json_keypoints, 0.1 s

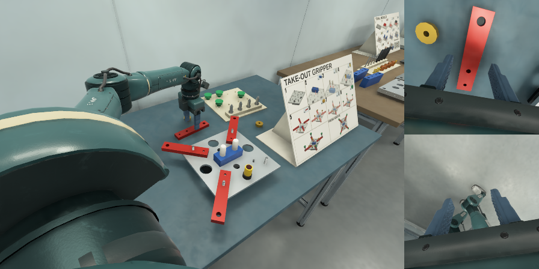R 309 -421 167, 0 0 -100, -68 -73 0, 60. L 467 584 46, 0 0 -100, -6 -100 0, 58. Base. Head 50 40. Camera 84 65 523, 49 59 -64, 76 -64 0
{"right": {"points": [308.9, -420.6, 287.0, 336.6, -391.4, 167.0, 282.1, -450.4, 166.9]}, "left": {"points": [467.5, 584.6, 166.1, 465.2, 545.4, 46.2, 469.6, 623.6, 46.1]}, "base": [0.0, 0.0, 0.000], "head": [0.871, 0.699]}

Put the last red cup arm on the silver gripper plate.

{"right": {"points": [309.1, -420.5, 286.9, 336.7, -391.3, 167.0, 282.2, -450.3, 166.9]}, "left": {"points": [468.2, 584.0, 150.0, 465.9, 544.8, 30.1, 470.4, 623.0, 30.0]}, "base": [0.2, 0.0, 0.000]}
